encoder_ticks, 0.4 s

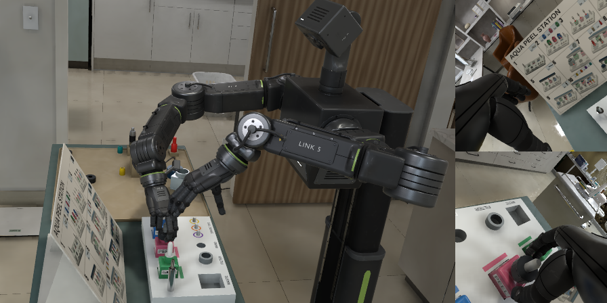R joints 84 9 -97 75 113 -55 -51, 477 113 100, 0 -1 -100, -29 96 -1, 45, tips 12 10 104, 20 68 105, 6 68 105, -8 34 55, -18 33 50. L joints -4 104 17 124 85 -63 42, 454 343 290, 0 0 -100, -100 0 0, 81, tips 13 10 103, 18 -89 104, 3 -90 105, -11 -90 102, -24 -88 86. Torso joints 784. Base. Camera 678 1288 836, -25 -88 -39, -97 23 11
3001,2147,947,2903,3339,1423,1472,45,12,10,104,20,68,105,6,68,105,-8,34,55,-18,33,50,2005,3233,2238,3453,3017,1327,2522,81,13,10,103,18,-89,104,3,-90,105,-11,-90,102,-24,-88,86,784,0,0,2048

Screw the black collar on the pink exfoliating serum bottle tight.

2993,2013,954,2651,3475,1150,1025,21,12,23,104,20,55,105,6,55,105,-8,34,55,-17,33,51,2004,3236,2240,3455,3018,1327,2525,81,13,10,103,18,-89,104,3,-90,105,-11,-90,102,-24,-88,86,784,0,0,2048
